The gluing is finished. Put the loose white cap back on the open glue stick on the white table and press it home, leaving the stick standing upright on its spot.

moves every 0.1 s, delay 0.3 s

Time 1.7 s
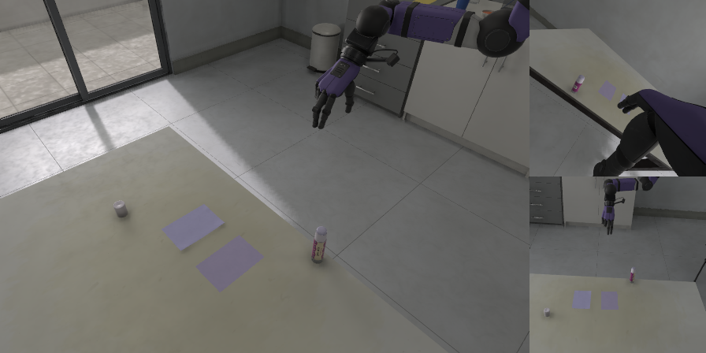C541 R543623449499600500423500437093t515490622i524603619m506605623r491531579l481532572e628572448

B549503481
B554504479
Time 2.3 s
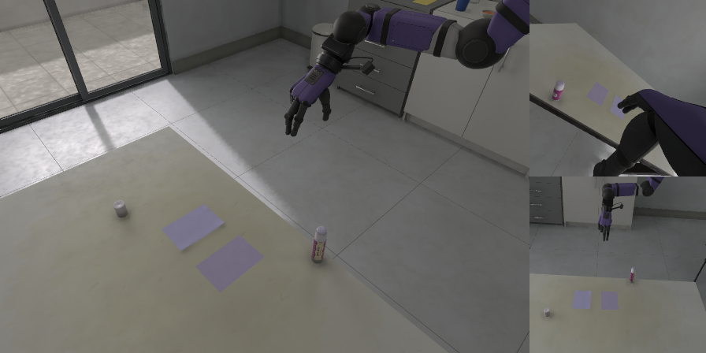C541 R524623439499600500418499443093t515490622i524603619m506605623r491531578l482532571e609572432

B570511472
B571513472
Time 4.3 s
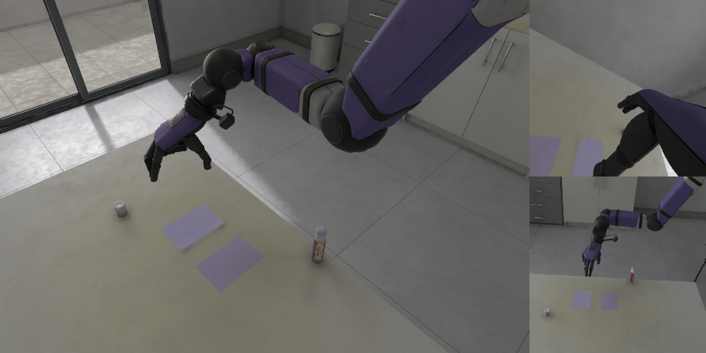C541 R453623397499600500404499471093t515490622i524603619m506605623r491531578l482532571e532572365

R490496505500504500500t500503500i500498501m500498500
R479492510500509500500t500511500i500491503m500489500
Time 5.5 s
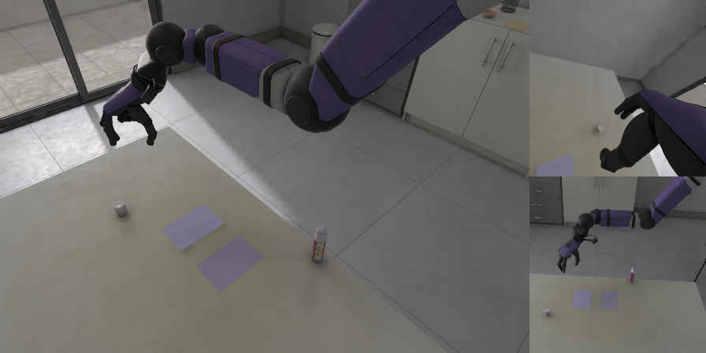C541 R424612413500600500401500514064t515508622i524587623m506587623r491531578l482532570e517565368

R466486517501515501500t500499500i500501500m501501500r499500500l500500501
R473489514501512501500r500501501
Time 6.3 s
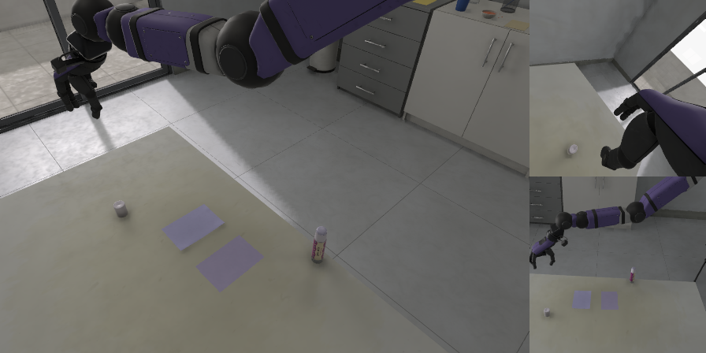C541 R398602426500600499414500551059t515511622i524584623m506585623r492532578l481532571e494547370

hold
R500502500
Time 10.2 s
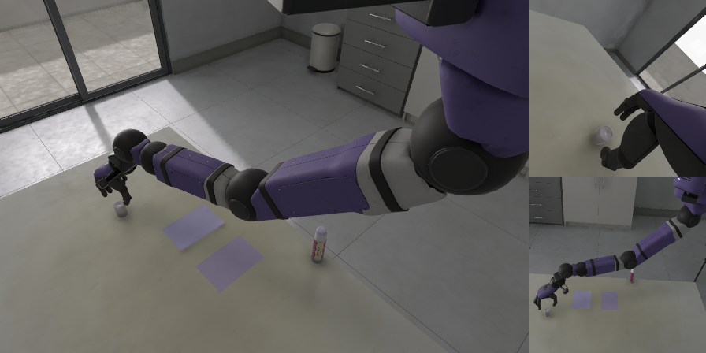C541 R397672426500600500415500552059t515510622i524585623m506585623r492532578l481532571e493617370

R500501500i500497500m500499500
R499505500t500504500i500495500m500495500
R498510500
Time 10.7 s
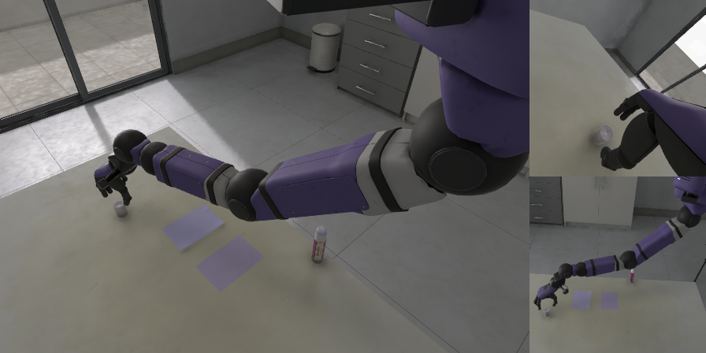C541 R397672426500600500415500552058t515510622i524583623m506584623r492532578l481532571e493617370

R500516499t500503500i500496500m500497499r500499499l501500499
R500514499t499500500i500499500m500499500r500499500l501500500
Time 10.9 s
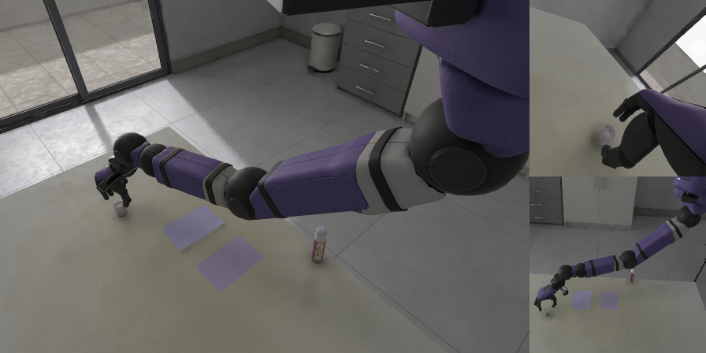C541 R397675426500600500415500552052t515514622i524580623m506581623r492532578l481532571e493616370

R500512500t500503500i500498500m500497500r500500499
R500508501t499500500i500502500m500501500r499500500
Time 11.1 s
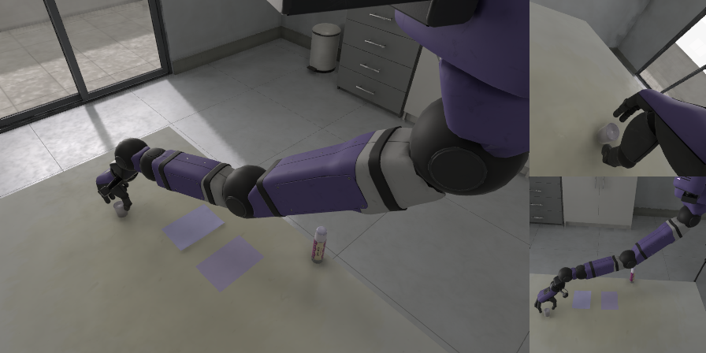C541 R397678426500600500415500552050t515515622i524580623m506580623r492532578l481532571e492615371

R500504500
Rt500499500
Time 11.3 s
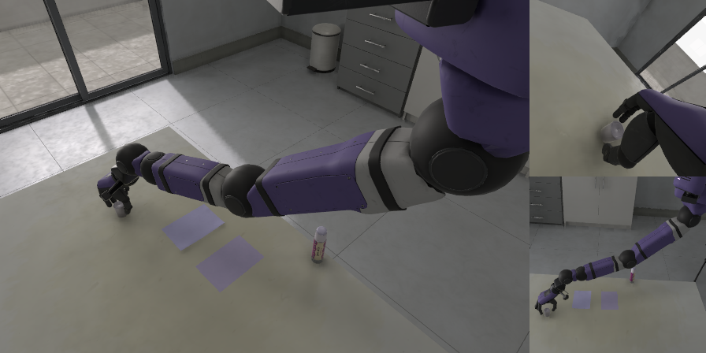C541 R397681426500600501415500552048t515515622i524578623m506579623r492531578l482532570e492615371

hold
hold
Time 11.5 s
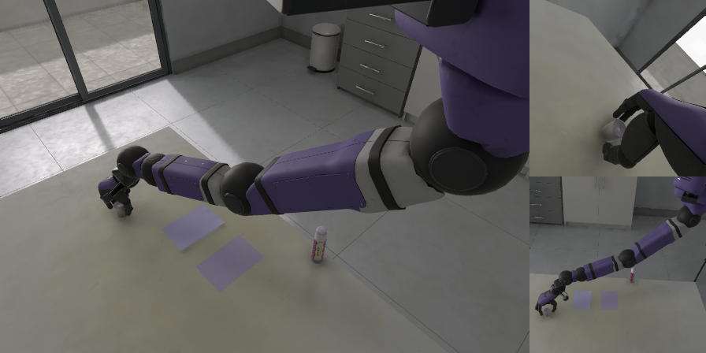C541 R397683426500600501415500552047t515516622i524578623m506578623r491531578l482532570e491614371

R500501500t500508500i500491500m500492500
Rt500512500i500488500m500489500
Ri500488500m500489500
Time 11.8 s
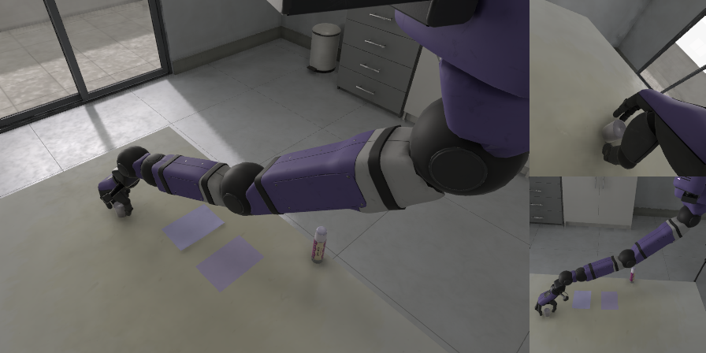C541 R397683426500600501415500552048t515516622i524579623m506579623r491531578l482532570e491614371

Rt500510500m500490500
Rt500497500i500496500m500496500
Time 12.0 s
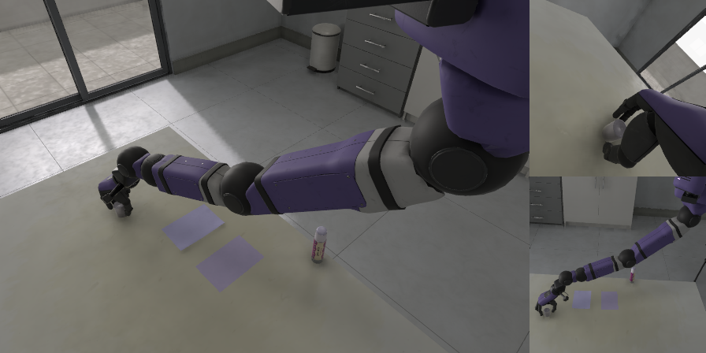C541 R397683426500600501415500552040t515520622i524574623m506575623r491531578l482532570e491614371

Rt500502498i500499499m500499499
Rt501511496i499496499m500497498r501499496l501500497
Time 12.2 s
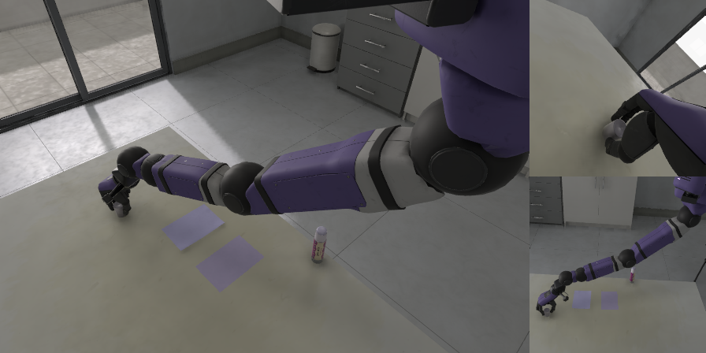C541 R396683426500600501415500552027t515526622i524567623m506569623r491531578l482532570e491613371

Rt502519494i499494498m500494497l502499496
R500497500i499493499m500493497r500499496
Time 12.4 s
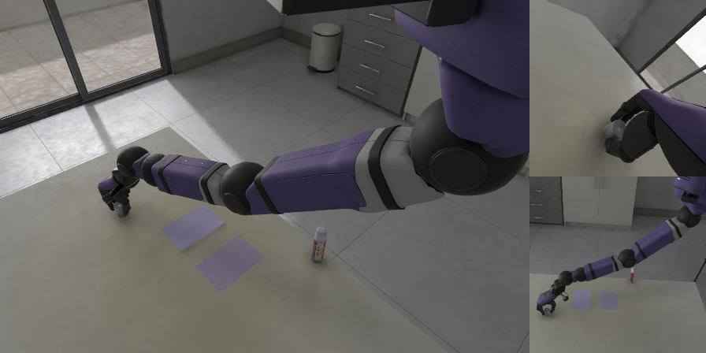C541 R396683426500600501415500552027t515524622i524566623m506567623r491531578l482532570e491613371

R500492500i499491498m500491497r500499496l502500496
R500486500t501512497i499492499m500492498r500499496l502500496
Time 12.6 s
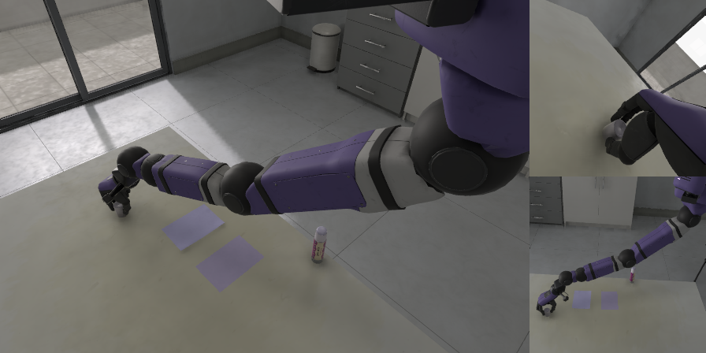C541 R397683426500600501415500552025t515527621i524566623m506568623r491531576l482532569e491613371

R500481500t501509498i499494499m500493498r500499496l501499496
R500475500m500494498r500499496l501499496
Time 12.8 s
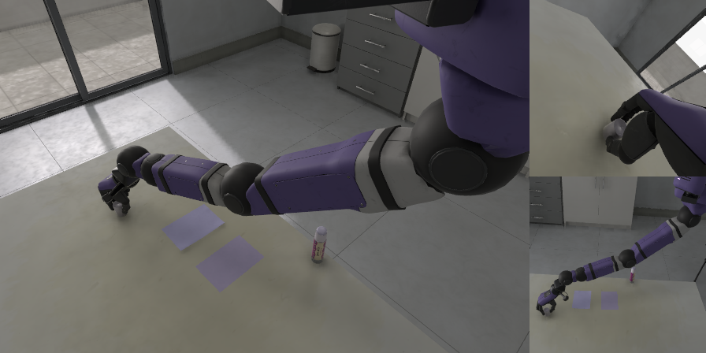C541 R397682426500600501415500552024t515528621i524566623m506568622r492530574l483531566e491614371

R499467501t501511497i499495499r500499496l500500497
R499461501r500499496l500500497
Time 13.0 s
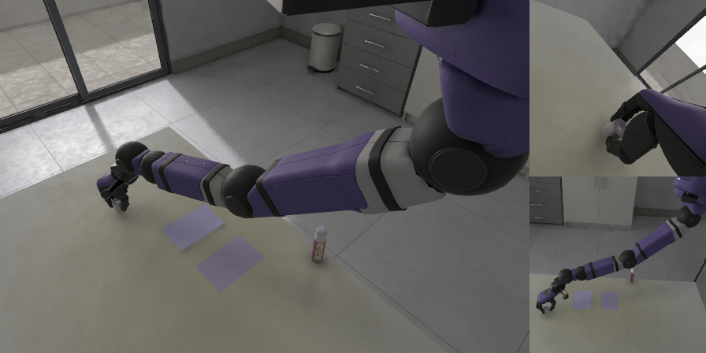C541 R397678426500600501415499552024t515527621i524566623m506568623r492530572l483531563e492615371

R499457501r500499496
R500458500t501513496i499494499m500494498r500500496l500501498
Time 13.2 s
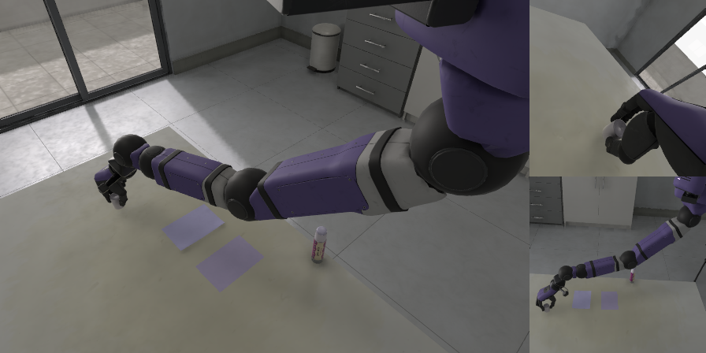C541 R397673426500600501415499552025t515527621i524566623m506567622r492529570l484530561e493616370

R499461500t501515496m500493498
R499468500t502517495i499492498m500492497
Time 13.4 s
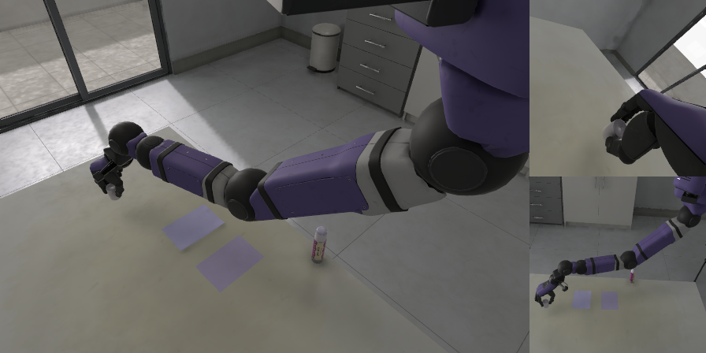C541 R396664426500600501415499552025t515527621i524566623m506567622r492528568l483530559e493616370

R499475500t502516495r500501497l501500500
R500484500m499491497
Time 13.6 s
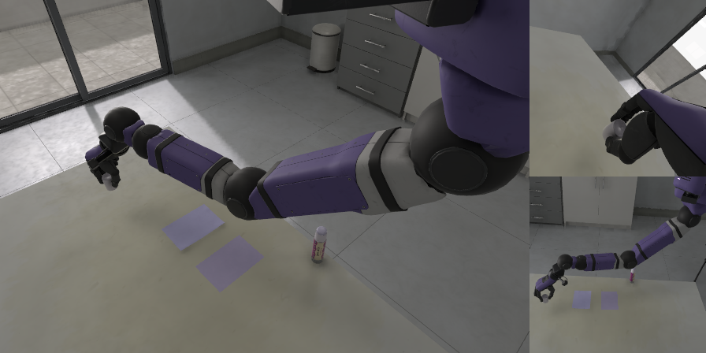C541 R397655426500600501415499552024t515527621i524566623m506567623r492528566l483531557e492616370

Rt501510497i499495499m499494498
hold
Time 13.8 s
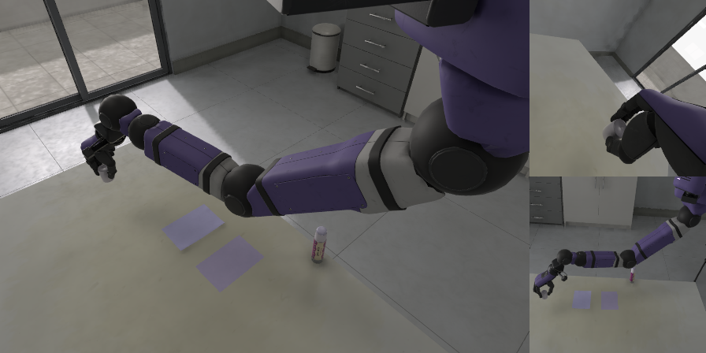C541 R396648426500600501415499552024t515527621i524566623m506567623r492528565l483531557e492614371

Rm500494498
hold
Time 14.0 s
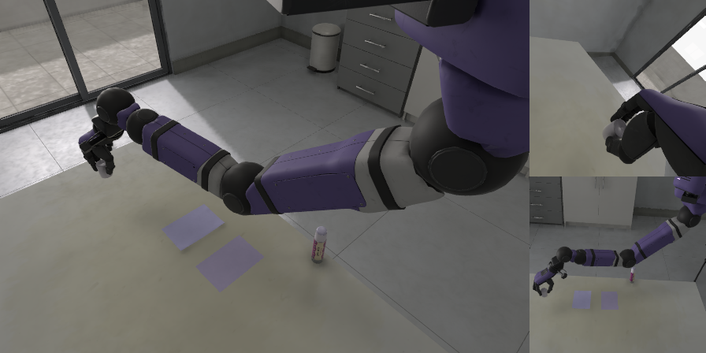C541 R396645426500600501415500552024t515527621i524565623m506567623r492529564l483531556e491614371

B499500501
B496498503
B491496507
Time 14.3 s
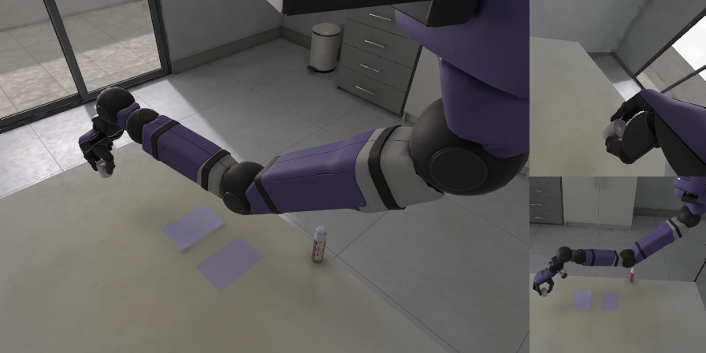C541 R396645426500600501415500552024t515527621i524566623m506567623r492529564l483531556e491613371

B486494511
B482492515
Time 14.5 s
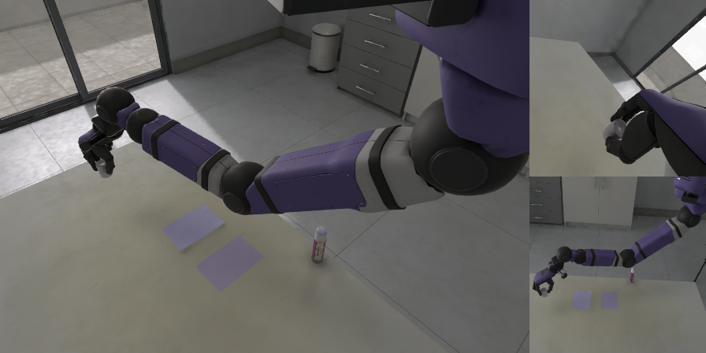C541 R396645426500600501415500552024t515527621i524566623m506567623r492529564l483531556e491613371

B478491518
B473489522
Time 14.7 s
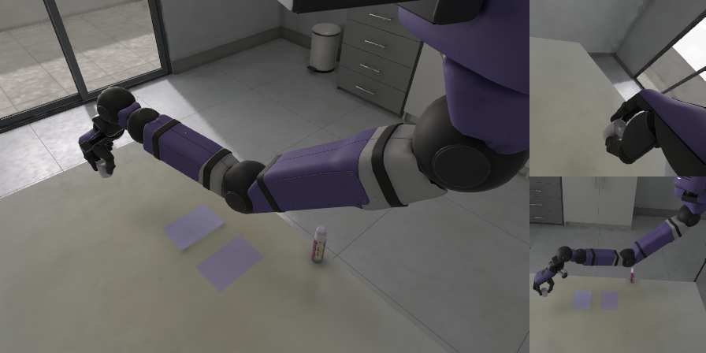C541 R397645426500600501414500551024t515527621i524566623m506567623r492529564l483531556e492613372

B468487525
B463486528
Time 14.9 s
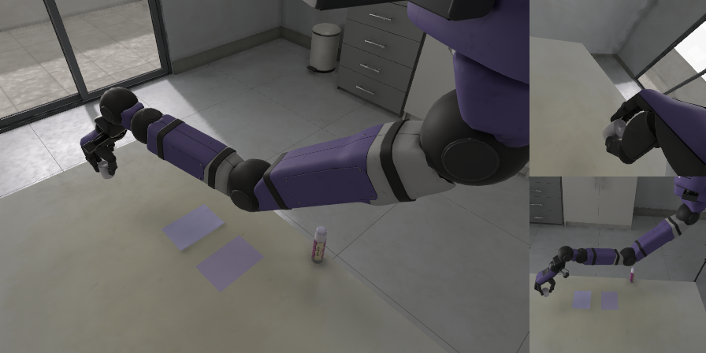C541 R398645425500600501413500549024t515527621i524566623m506567623r492529564l483531556e494613373

B459486531
B455485534
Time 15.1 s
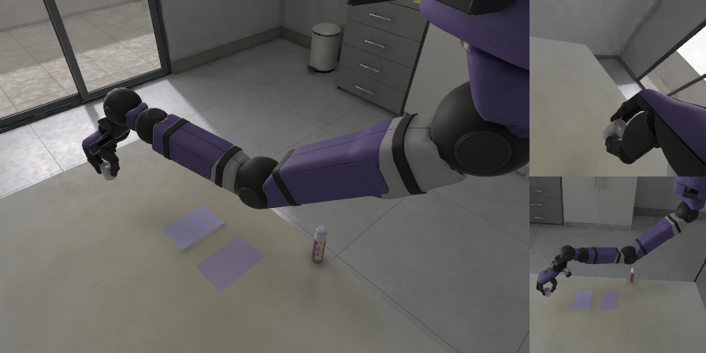C541 R400646424500600501411500546024t515527621i524566623m506567623r492529564l483531556e497613375

B451485537
B446486540
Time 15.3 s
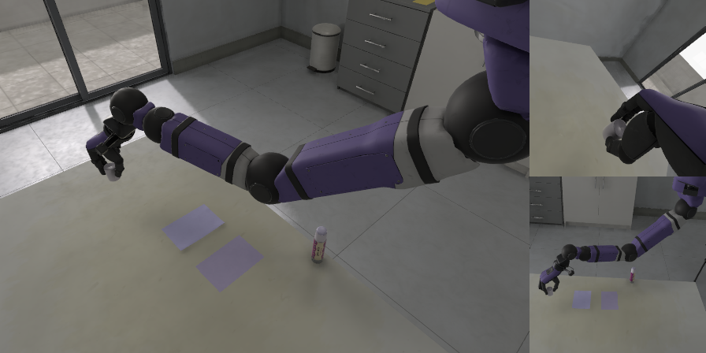C541 R403645422500600501409500542024t515527621i524566623m506567623r492529564l483531556e502613378

B442486542
B438487543
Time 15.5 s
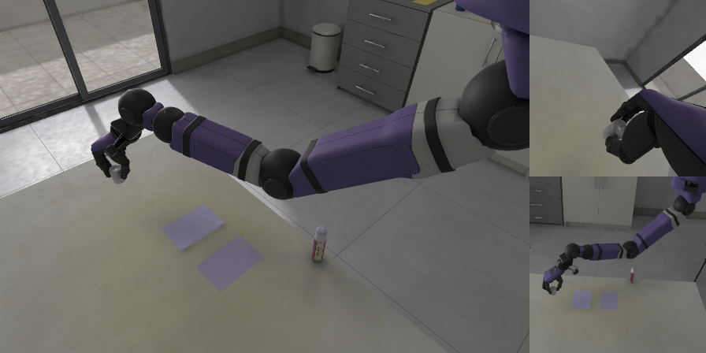C541 R407645420500600501407500537024t515527621i524566623m506567623r492529564l483531556e508613381

B435489545
B432490547
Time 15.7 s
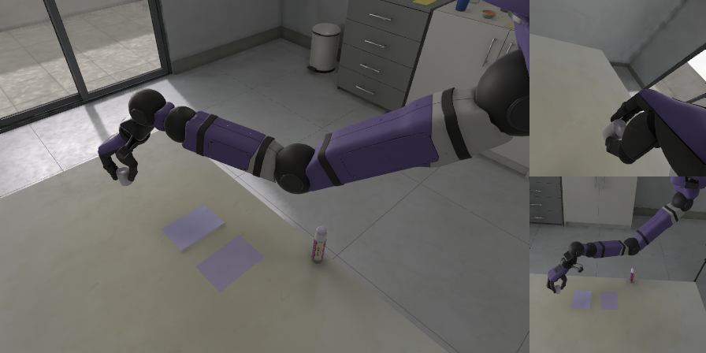C541 R413646418500600501405500531024t515527621i524566623m506567623r492529564l483531556e516613385

B429492548
B427495549
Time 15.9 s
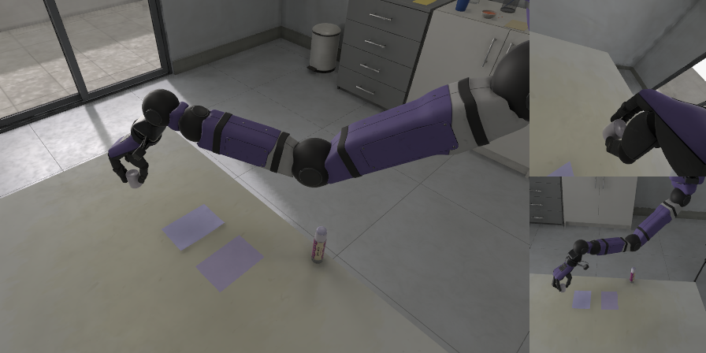C541 R420645415500600501403500525024t515527621i524566623m506567623r492529564l483531556e524613389

B426498549
B426500549
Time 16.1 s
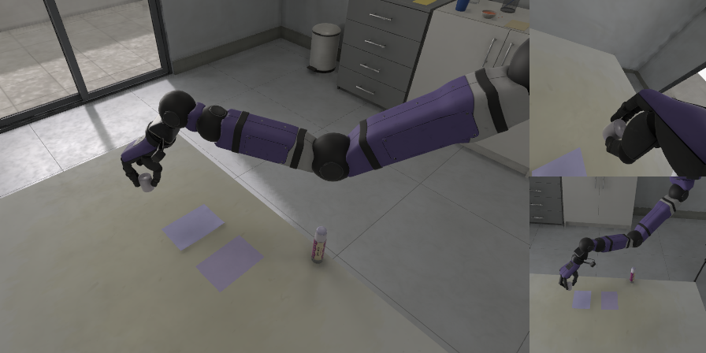C541 R428645412500600501402500518024t515527621i524566623m506567623r492529564l483531556e534613394

B426502550
B426506550
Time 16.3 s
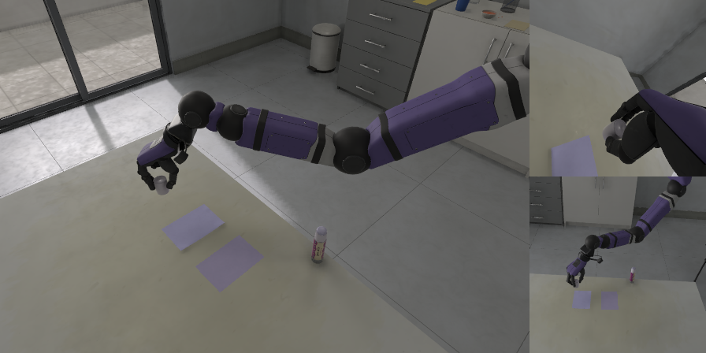C541 R439646409500600501401500511024t515527621i524566623m506567623r492529564l483531556e545613399

B427509549
B429511548
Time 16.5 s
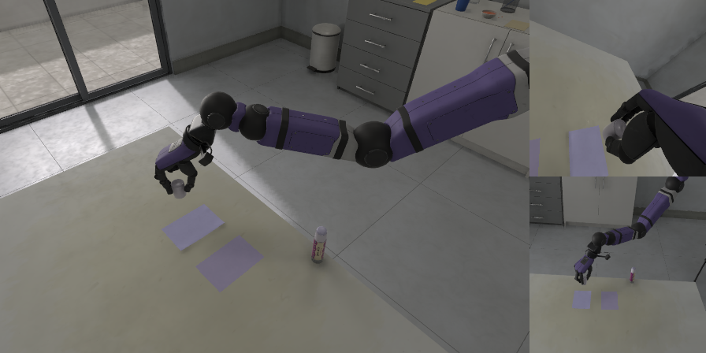C541 R450646406500600501400500503024t515527621i524566623m506567623r492529564l483531556e556613404

B432513547
B435515545
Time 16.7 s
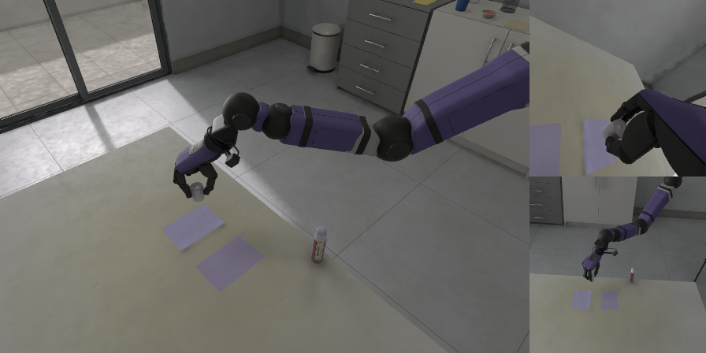C541 R462645403500600501400500496024t515527621i524566623m506567623r492529564l483531556e568613409

B438517543
B441518542
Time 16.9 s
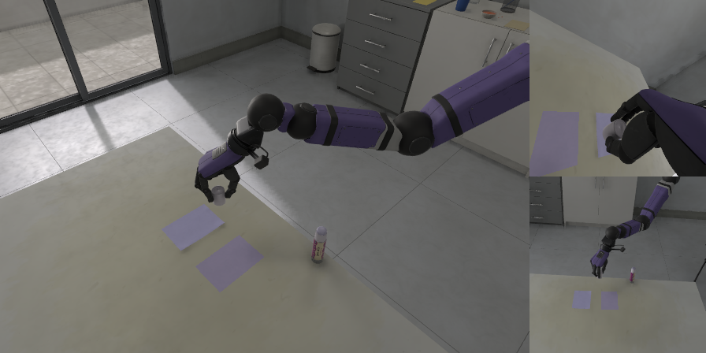C541 R475645400500600501401500489024t515527621i524566623m506567623r492529564l483531556e580613414

B445518540
B450518537
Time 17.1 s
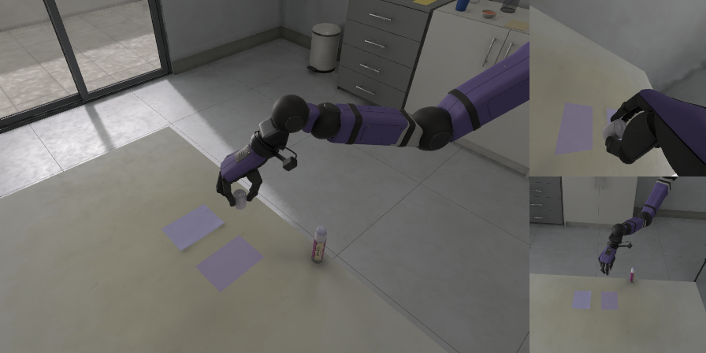C541 R487646397500600501402500482024t515527621i524566623m506567623r492529564l483531556e592613418

Rt500510498 B455519534
B459518532
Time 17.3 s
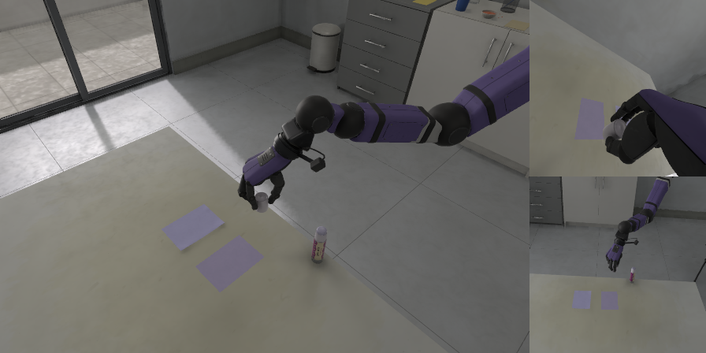C541 R500646395500600500403500476024t515527621i524566623m506567623r492529564l483531556e603613422

B464517529
B469516525
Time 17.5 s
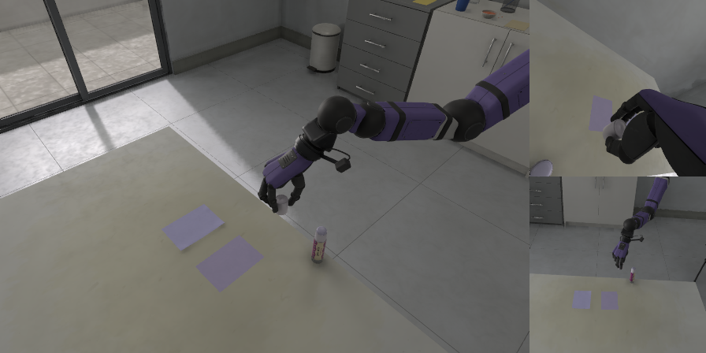C541 R511646393500600500404500471024t515527621i524566623m506567623r492529564l483531556e613613426

B473514522
B477512519
